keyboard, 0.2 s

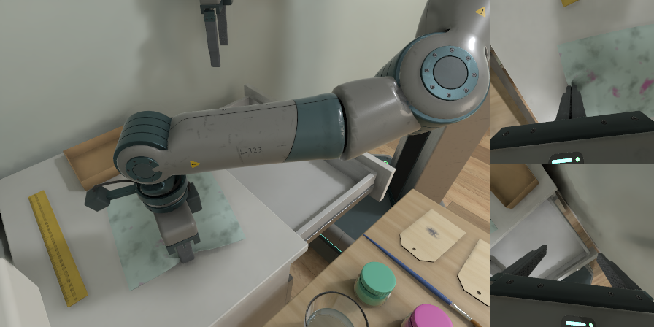R -86 357 832, 0 100 0, 11 0 99, 128. L -129 495 283, -1 100 2, -44 -2 90, 2. Camera 1268, -3 69 72, 100 4 0

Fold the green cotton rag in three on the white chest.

L> a2 r7 w4 k7 l3 x1
